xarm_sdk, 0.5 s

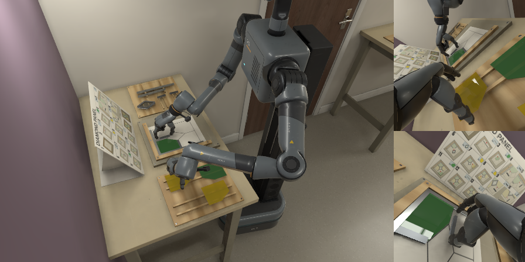R 529 -14 27, 7 1 -100, 99 8 7, 38, tips 17 9 123, 27 83 125, 6 43 74, -13 41 66. L 495 260 49, 11 0 -99, -21 98 -2, 96, tips 17 9 123, 29 -103 124, 6 -104 124, -13 -40 66. Base. Camera 539 942 1061, -12 -67 -73, -98 18 0
right.set_servo_cartesian([528.9, -13.8, 27.3, 176.1, 0.0, 94.7])
right.set_gripper_position(335)
right.move_thumb(16.6, 8.9, 123.4)
right.move_index(26.9, 83.2, 125.0)
right.move_middle(5.6, 43.4, 74.4)
right.move_ring(-13.1, 40.6, 66.4)
left.set_servo_cartesian([495.0, 259.5, 49.0, -178.7, 5.9, -168.0])
left.set_gripper_position(850)
left.move_thumb(16.6, 9.4, 122.9)
left.move_index(28.7, -102.9, 124.3)
left.move_middle(5.6, -103.6, 124.5)
left.move_ring(-13.1, -40.3, 66.4)
base.move(0.0, 0.0, 0.0)

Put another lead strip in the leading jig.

right.set_servo_cartesian([542.6, -9.8, 33.0, 165.2, 0.0, 94.7])
right.move_thumb(16.4, 8.7, 123.4)
right.move_index(27.3, 83.3, 125.1)
right.move_middle(5.6, 43.3, 74.6)
right.move_ring(-13.3, 40.3, 66.1)
left.set_servo_cartesian([494.5, 259.5, 49.3, -178.7, 6.0, -168.0])
left.move_thumb(16.3, 9.8, 122.9)
left.move_index(28.4, -102.9, 124.3)
left.move_middle(5.6, -103.8, 124.5)
left.move_ring(-13.3, -40.2, 65.9)
